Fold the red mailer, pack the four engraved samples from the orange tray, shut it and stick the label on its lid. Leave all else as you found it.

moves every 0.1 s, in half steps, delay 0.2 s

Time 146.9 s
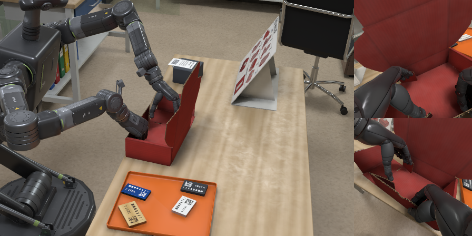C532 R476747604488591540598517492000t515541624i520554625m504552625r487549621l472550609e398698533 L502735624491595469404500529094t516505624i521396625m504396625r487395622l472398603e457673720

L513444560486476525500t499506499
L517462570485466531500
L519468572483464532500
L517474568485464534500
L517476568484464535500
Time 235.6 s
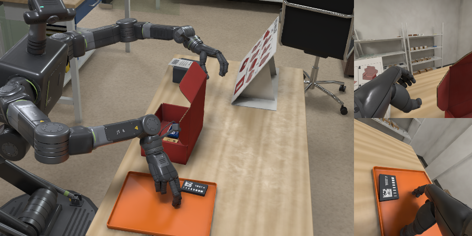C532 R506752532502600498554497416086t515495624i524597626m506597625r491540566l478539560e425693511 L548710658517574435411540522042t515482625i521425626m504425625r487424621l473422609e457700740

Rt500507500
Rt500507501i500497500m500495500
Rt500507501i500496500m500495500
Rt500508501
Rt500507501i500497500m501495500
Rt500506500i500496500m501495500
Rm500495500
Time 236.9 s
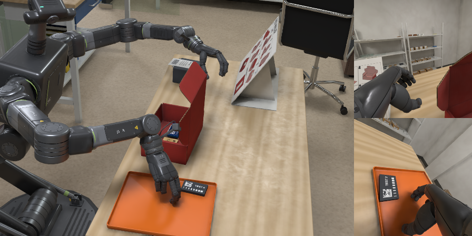C532 R506752532502600498554498416067t515501624i523585626m506583625r491540566l478539560e425693511 L548710658517574435411540522042t515482625i521425626m504425625r487424621l473422609e457700740

Rt500506500i500496500m500495500
R494494495501492498500t500500501i500510500m500515500
R488476493505476496500t500493501i500517500m500525499
R492462494508464493500t500487500i500519500m500531498
R506460499509458492500t500491499m500513499
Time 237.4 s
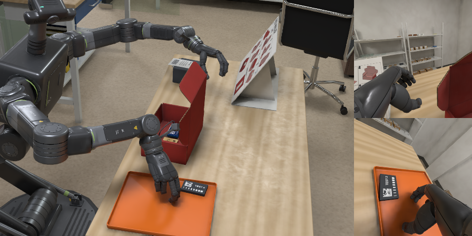C532 R506751531502600500559499419073t515502625i523590626m507591626r491540566l478539560e422693509 L548711658517574435411539522042t515482625i521425626m504425625r487424621l473422609e457700740

R526470509510458493500m500501500
R546482519510458493500m500495501
R557490527510458493500m500496501
R561494528510458490500e525504514
R563494527510458490500m500499500e530506517
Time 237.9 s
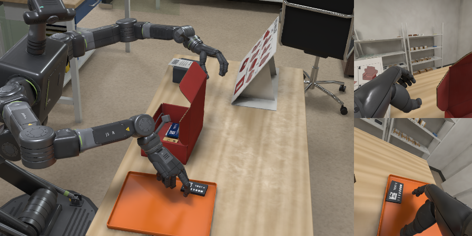C532 R513744535506599510584500445093t515493624i523601626m506601625r491540566l478539560e418693507 L548710658517574435411540522042t515482625i521425626m504425625r487424621l473422609e457700740

R564492525512458491500e534510521
R550492520509466492500e533510519
R527496510
hold
hold
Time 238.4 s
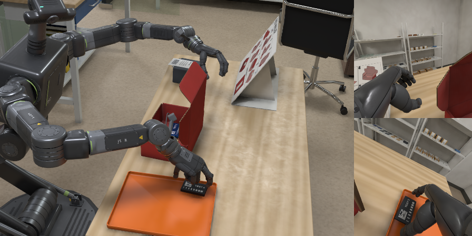C532 R526743540508598519596497472092t515493624i523601626m506600625r491540566l478539560e424694510 L548710658517574435411540522042t515482625i521425626m504425625r487424621l473422609e457700740

R497496500500500500500
hold
R499498502
hold
hold
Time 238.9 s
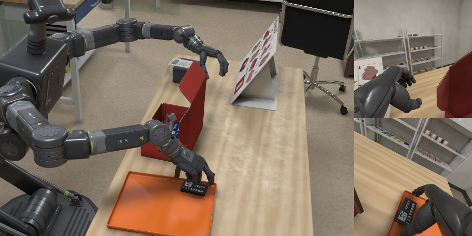C532 R526743540508598519596497472092t515493624i523601626m506600625r491540566l478539560e424695510 L548710658517574435411540522042t515482625i521425626m504425625r487424621l473422609e457700740

hold
R496498502
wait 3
R497510500
R496522502
R496530502
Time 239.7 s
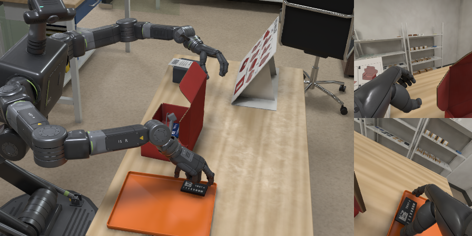C532 R526744540508598519596497472092t515493624i523601626m506600625r491540566l478539560e424695510 L548710658517574435411540522042t515482625i521425626m504425625r487424621l473422609e457700740

R497528500
R498526499
R500524500
R500516500
hold
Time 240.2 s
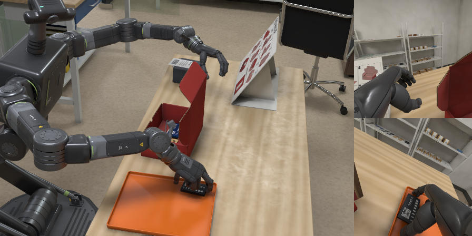C532 R526751540508598519596497472092t515493624i523601626m506601625r491540566l478539560e424698510 L548710658517574435411540522042t515482625i521425626m504425625r487424621l473422609e457700740

hold
hold
Rt500507500i500497499m500494500
hold
Ri500497499
Rt500508501i500495500m500494501
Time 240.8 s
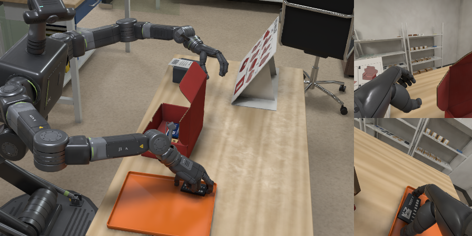C532 R526752540509598519596497472085t515497624i523598625m507597625r491540566l478539560e424698510 L548710658517574435411540522042t515482625i521425626m504425625r487424621l473422609e457700740

Rt500508501i500493501
Rm499494501
R496504502i500499500m499495500
Rt500501500m499495500
hold
Rt500507500i500496500m500497500l501500499
Rt500515501i500493501m500494500r500500497l501500497
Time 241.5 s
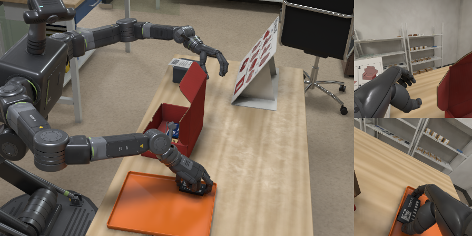C532 R526751540509598519596497472077t515501624i523594625m506593625r491540566l478539560e424698510 L548710658517574435411540522042t515482625i521425626m504425625r487424621l473422609e457700740

Rt501522500i500490501m500491500
Rt501521500m500490500
Ri499490501m499490500r500500497l500500498
Rl500500498
Rr499500497l501500498
Rr499500497l501501498
hold
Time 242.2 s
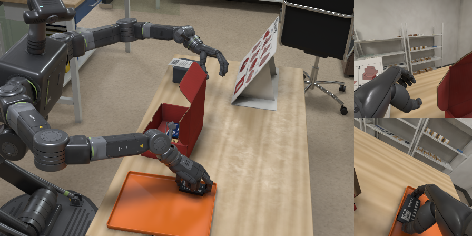C532 R526751541509598519596497472075t515503625i523592626m506593625r491540561l479540555e424698510 L548710658517574435411540522042t515482625i521425626m504425625r487424621l473422609e457700740

Rr500501497l500500498
Rl500500498
R498502499
R498486499
R501456498r500501499l500501499
R491424506e496468499
R469408522t501519499i500495500m501487499r500501499e485458494
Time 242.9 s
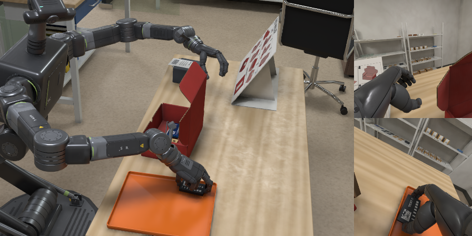C532 R527749540508598519596497472071t515504625i523588626m506594626r490541557l479540552e424697510 L548711658517574435411539522042t515482625i521425626m504425625r487424621l473422609e457700740

R437418541
R407438558
R387460571t500518499i500497500m500486499r499501499l500501499
R378468581e452488477
R389468592e473478490
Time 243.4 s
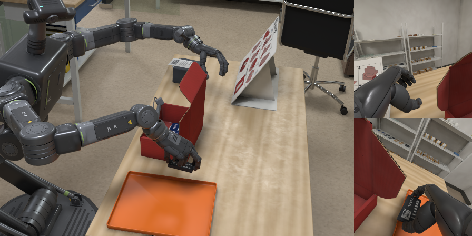C532 R510732551509598519596497472070t516505625i524587626m506594626r490542556l478541551e415690505 L548710658517574435411540522042t515482625i521425626m504425625r487424621l473422609e457700740

R408468604500500503500
R450474617
R502486628
R543496637502500501500e615472583
R559502639t499518499m501486499r500501500e616474599
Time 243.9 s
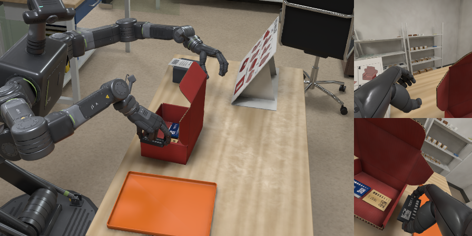C532 R494726577509598519596497472070t516505625i524587626m506594626r490543556l478542551e419684509 L548710658517574435411540522042t515482625i521425626m504425625r487424621l473422609e457700740

R552518618e597488594
R536550579e569516569
R523578540e541538535
R513594512e525548516
R508586499
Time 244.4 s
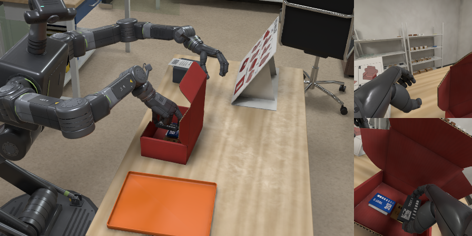C532 R506737602508598519596498472070t515505625i524587626m506594626r490543556l478542551e440684528 L548710658517574435411540522042t515482625i521425626m504425625r487424621l473422609e457700740

R505562496
R502534497
R498514499
hold
hold
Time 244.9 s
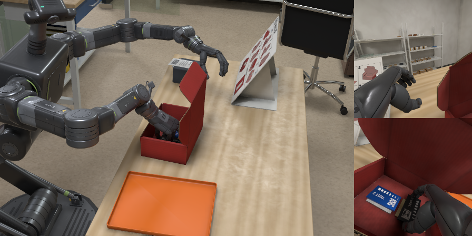C532 R507748601509598520596497472071t515505625i524588626m506595626r490543556l478542551e442691528 L548710658517574435411540522042t515482625i521425626m504425625r487424621l473422609e457700740

R498504499499500502500
Ri499496500m501491500
Rt500514500i499499500r500499501
Rt500503502i498503501m499494500r500494511l502496503
Rt500492501i499512500m498503500r499500541l503493524
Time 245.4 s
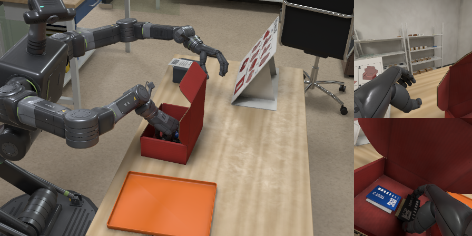C532 R507748601509598519596497471071t515506625i524588626m507595626r490543556l478542551e442691528 L548710658517574435411540522042t515482625i521425626m504425625r487424621l473422609e457700740

Rt500484499i499514499m498508500r496538564l500510550
Ri499512498m498509499r496563554l494549553
Rt500489497i498507498m499509499r499560526l489566530
Rr499540506l494555502
Ri499503499r501522498l499521494
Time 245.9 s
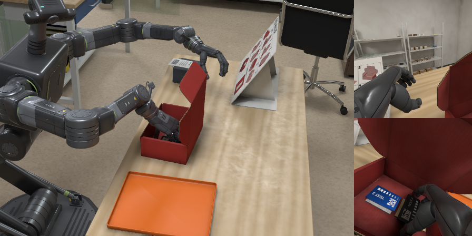C532 R507748601509598519596497471096t515490624i522603625m504604625r487587624l474579610e442691528 L548710658517574435411540522042t515482625i521425626m504425625r487424621l473422609e457700740

Rr500509498l501509495
R496486499t500509501i500493501m500496500r500498499l500497501
R497450500t500515501i500487501m500490500r500489500l500495503
R497412500t500517501i500485501m500487500r500488500e492454501
R495390496501502498500t500514500i500488500m500487500r500488500l500494503e487444500
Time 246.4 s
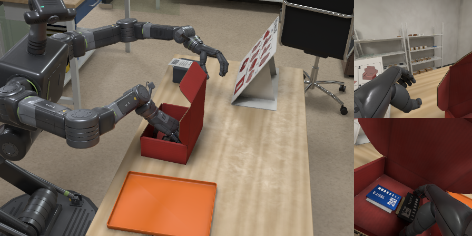C532 R507746601508598519596498472089t515495624i521598625m504602625r487601622l472599605e442690528 L548710658517574435411540522042t515482625i521425626m504425625r487424621l473422609e457700740

R486394482502502494500t500514500i500488500m500487500r500488500l500493503e475454484
R470418443506502482500t500513500i500488500m500488500r500488500l500490502e441478441
R456438402509502467500t500506500i500489500m500488500r500488500l500489502
R442454377513502460500t500503500i500495500m500490500r500490500l500488500
R443462373515502456500t500502500i500497500m500495500r500495500l500495500 L495498494500500497500
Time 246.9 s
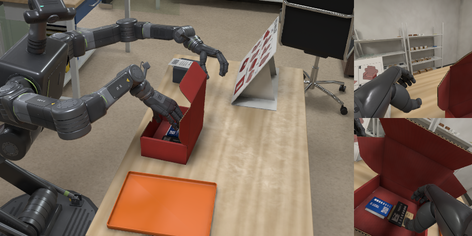C532 R503724592520595522594487470049t515516624i521579625m504582625r488583622l473586609e430682518 L548710658517574435411540522042t515482625i521425626m504425625r487424621l473422609e457700740

R463462373513504455500t500503500m500497500r500497500l500496500 L492498491498494493500
R493458375515504454500t501509499i500494499 L488500486497488488500
R534460388513504455500t500501500i500499500l500498500 L486498482495486484500
R571468408514504458500t501508499i500495499m500497499e460524487 L486500482493486482500
R603478439509504467500t500497501i500502501m500499501 L487500480492486484500
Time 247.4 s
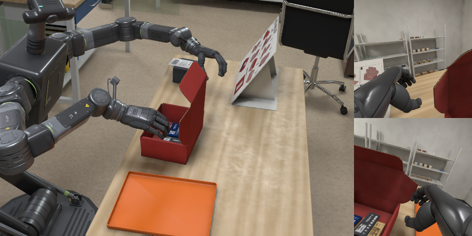C532 R499713561555577532582456464038t515521624i521573625m504576625r488576622l472578609e397695498 L547710655526572435413546516042t515482625i521425626m504425625r487424621l473422609e455699742

R607484470507502478500 L489502484492486487500
R573490492504502488500m500501501 L493496492
L496496499498496496500
hold
hold
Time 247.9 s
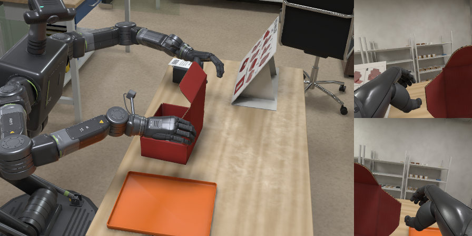C532 R518710553568565534573445460041t515519625i521575626m504575626r488576622l472578609e403697500 L546710652538566435416555506042t515482625i521425626m504425625r487424621l473422609e454705743

R499498504 L497498498
R507498520 L495500484
R510496537500498500500 L488500469
R498496543 L477500470
R480496537 L467500478502502504500
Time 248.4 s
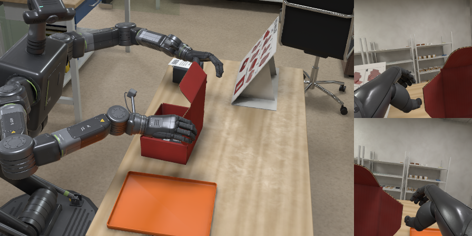C532 R519709556568565534573445460041t515519624i521575626m504575626r488576622l472578609e406697501 L544710649539565435417555506042t515482625i521425626m504425625r487424621l473422609e455706741

R471496539501494508500t501499500 L463498480506508512500
R475498541500490517500t502499500e508474503 L464498475510514520500e506452495
R484500545501484526500 L470500470514518525500t501500499
R493502547502480531500t503499500 L474502468514520528500
R501502548505476531500t504499500 L482502464511522526500t502501500
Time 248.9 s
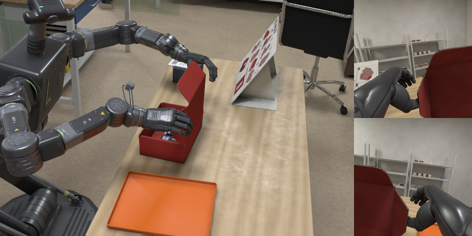C532 R514710566558571539581453465041t513519624i521575626m504575626r488576622l472578609e408693502 L536711643525573437412544516041t513481625i521425626m504425625r487424621l473422609e457700740

R506498549507476528500 L488498459506524522500t503502500
R510496550509474522500 L491496456503526520500t504501501
R514492545510474517500t505499501 L492492457500524517500t505501500
R509492529507482510500e524486515 L494494471499516512500
Rt506501501e510490507 Lt506499500e508498486
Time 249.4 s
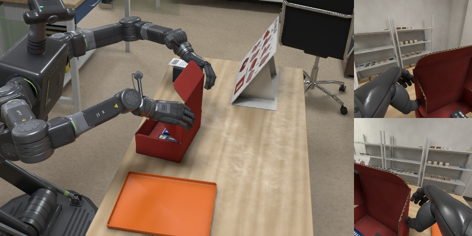C532 R516710578530579554595474484043t513517624i521575626m504575626r488576622l472578609e416687506 L532712633496579439411525538043t513483624i521425626m504425625r487424621l473422609e463696732

R496494505t506502500
R496494502501500498500
hold
Rt505502500 Lt504498501
hold
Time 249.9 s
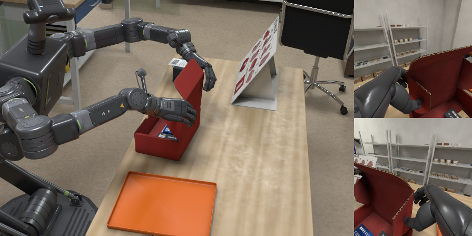C532 R516710579529578555596475486042t515517625i521575626m504575626r488576622l472578609e416686507 L532711632495579439411524539043t516483624i521425626m504425625r487424621l473422609e464696730

R499498502t504502500
Lt502498500
Rt503502500
R496498502t503503499 L496500502t501498500
R479502512500506497500t502503499 L480504510498502496500t500499499
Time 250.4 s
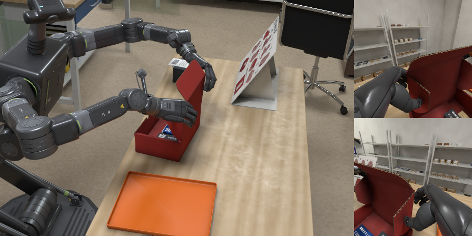C532 R516710579529578555596475486042t516518625i521575626m504575626r488576622l472578609e416686507 L532711632495579439411524539042t517482625i521425626m504425625r487424621l473422609e464696730

R459508525500510493500 L463512520496504492500t500499499
R443510533500512490500 L450516527492504487500
R439514532500512487500t502500500 L449520529491502486500t500501500
R442522524500510483500t502499501 L449526525489500484500t500501500
R447532518500508480500 L453536520489498484500
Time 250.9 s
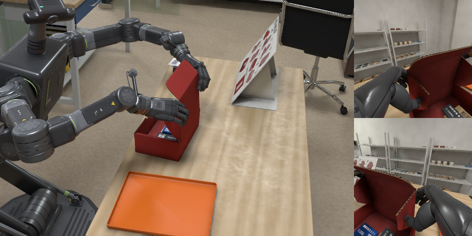C532 R507712584537577552593469480039t516521624i521575626m504575626r488576622l472578609e413688505 L524714636500576435414533539041t516480624i521424626m504425625r487424621l473422609e458699739

R452544514500508477500t501498501 L456544515488496483500t499501501
R456550512499508474500i500499499 L462546514486494482500
R460556513500506473500e491556496 L464550511483494482500i500503499
R464554511500506473500t500499500i501499499 L470550510485494484500
R475538506502504481500 L480538507490496487500
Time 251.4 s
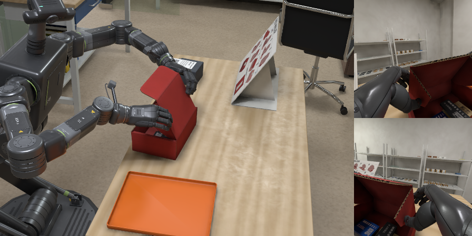C532 R497722587554568549584452474042t516519625i521576625m504576626r488576622l472578609e409700502 L515724640513568428419549531044t514482625i521424626m504423626r487424621l473422609e448709749

R488518503i500498500
Rm499498499 Lt502499499m500503499
L500502500500500503500t503499499m500504499
Ri499498500 Lt503498499i499501500m500504499
Li499500500m500502500r500501500l500501500
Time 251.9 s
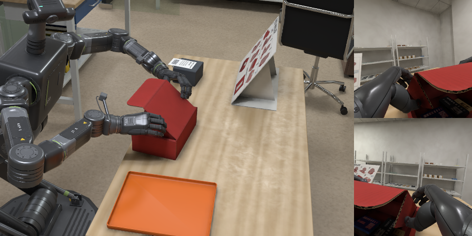C532 R494727588561563548579445473044t515517625i521576625m504577625r488576622l472578609e408706502 L513728641518563425422556528044t513483624i521425625m504422625r487424621l473422609e444717750

Ri500498500m500498500 Lt502492500i500503500r500504500l500504500
R491500506t502501500m500497500 L494502505t502486498i500506499m500504499
R478502513i500497500 L479502512500498500500t502482497i500509499m500505499
R472502517501500498500 L472502514t502488498i500506499
R480500513t502502500 L480502510t502495500m499505500r500503500l500503500
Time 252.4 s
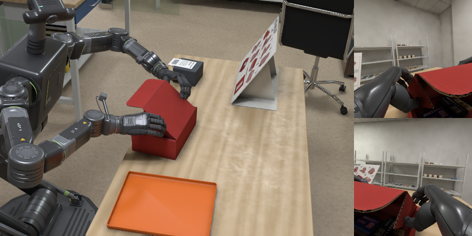C532 R492727589561563548579445473043t515517625i521576625m504576626r488576622l472578609e408706502 L511728642518563425422555528034t514474623i521427625m505423625r487428621l473426609e443717752

Lt502500501i500503500
R499498502m501497499 Lt501502501i500502500m500503500
Lt501503500i500501500
Lt501504500
Ri499499500 Lt502504500i499500500m500501499
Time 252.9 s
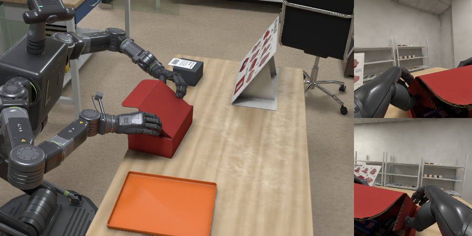C532 R490727590561562548578444472042t515517625i521574625m504575625r488576622l472578609e408707502 L509729643519563425422556527031t514473624i521428625m505424625r487431621l472429609e441717753

Rt503503500i499500500 Lt502504501m499501500
Li500499500
hold
Rt503503499 Lt502502500
Le500512497
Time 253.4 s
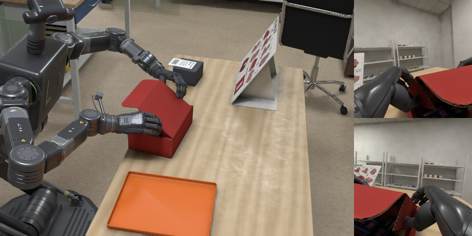C532 R490727590561562548578444472042t515518625i520575625m504575625r488576622l472578609e408707502 L509729643518563425422556528036t514477624i521427625m504424625r487431621l472429609e441717753

Rt502503499 Le499524494
Le498532493
Ri501500500 Le498530493
hold
Ri501500499
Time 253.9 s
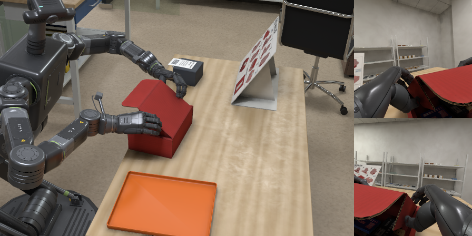C532 R490727590561562548578444472041t515519624i521575625m504575625r488576622l472578609e408707502 L509729643518563425422556528037t514478624i521427625m504424625r487431621l472429609e440722752

Rt501502500 Lt501501501
hold
Rt501501501i500500501
Rm499498500 L500500500
R496496489 L508498509t501506501i500496501m500497500r500495502l500496501
R489490472 L521494518t501519501i500484502m500485501r500480503l499483499
R486474452 L534486525t502527500i500472500m500479501r500474502l499472495
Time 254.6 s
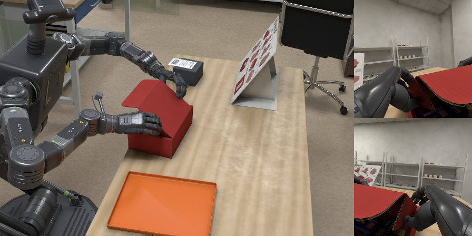C532 R490727590561562549579445473041t515519625i521575626m504575625r488576622l472578609e407707502 L509729643518563425422556528038t513478624i521427625m504424626r487431621l472429609e440722752

R483458440500500500500t501500500i499499499m501501500 L539476521t501528498i500473498m500475500r501476500l499473493
R476434455492502507500t500499500 L539476514504502505500t501524495m500483498r500481498l501483494
R465416484484502515500t499499500e475442496 L537482507510506513500t499514496r500487497
R455402514474504525500t499499500m500501500 L530488500517512518500t500504499m500497499l501498499
R447400528467504531500 L518498496520514523500t500498501r500497499
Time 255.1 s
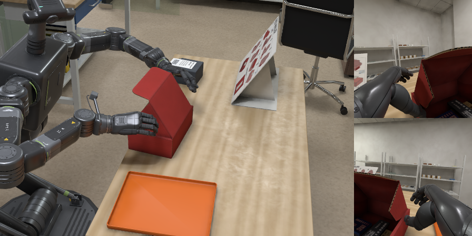C532 R486718580560566546580446473040t516520625i521575625m504575625r488576622l472578609e394699497 L517725648516565426420553529096t516513623i521395624m504396626r488398623l472396603e444712752

R450404550465504534500 L509504492521516526500t500497501
R469414579463504533500e612368574 L504508491523516527500
R496430609467506528500e635358610 L504508491524518528500
R526456629473504520500e633378636 L503508492525518526500
R543474639480504513500e621408650 L502510491525518526500
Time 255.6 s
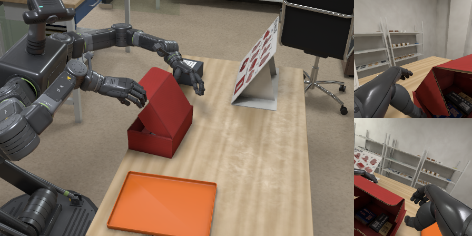C532 R476695593540589521591463483041t515519625i521575625m504575625r488576622l472578609e414671511 L520727646489579440417526549096t515512623i521394624m504394625r488393622l472396602e453708744

R548478640483502510500e601430655 L503508490525518526500
R548476640484502508500e582444661 L502510487525518526500
R547478637484502508500e563458659 L504508488525516526500
R539486611486502505500e543474634 L501508488520514523500
R521492563 L500502493
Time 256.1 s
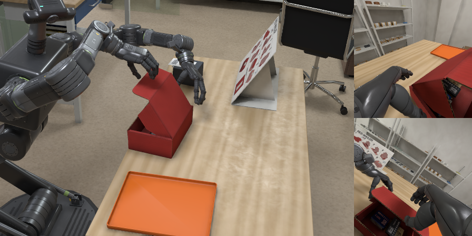C532 R488689627530595505595471486041t515519625i521575625m504575625r488576622l472578609e438654549 L520730645462584461423495564096t515512623i521394624m504394625r488393622l472396602e463703731

R505496516498500499500 L498500496505502504500
hold
hold
hold
hold
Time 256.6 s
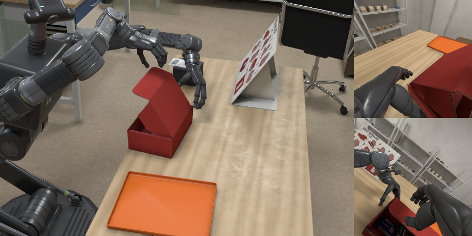C532 R491689635530596501595471487041t515519625i521575625m504575625r488576622l472578609e440652558 L520730644456583467426487566096t515512623i521394624m504394625r488393622l472396602e466701726

hold
R499496494
hold
R498498496
hold
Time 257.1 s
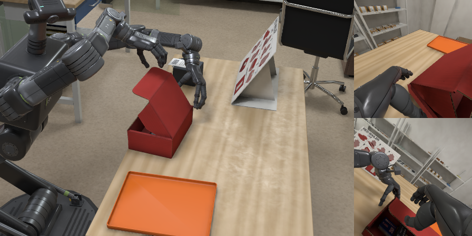C532 R491689635530596501595471487041t515519625i521575625m504575625r488576622l472578609e440652558 L521731645456583467426487566096t515512623i521394624m504394625r488393622l472396602e466702726

hold
hold
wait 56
R509514494 L495524496
R516532492 L492550494e496518505
R508548493500500497500 L488558493
